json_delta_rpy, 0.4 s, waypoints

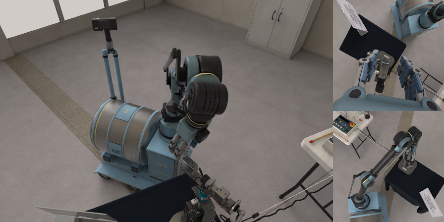R 507 -588 1281, -23 11 -97, 45 89 0, 61. Camera 636 -1049 1888, -27 67 -69, 93 38 0

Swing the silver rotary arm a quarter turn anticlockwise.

{"arm": {"position": {"x": 9.7, "y": -7.6, "z": -5.7}, "rotation": {"roll": 0.0, "pitch": 0.1, "yaw": -0.5}}}
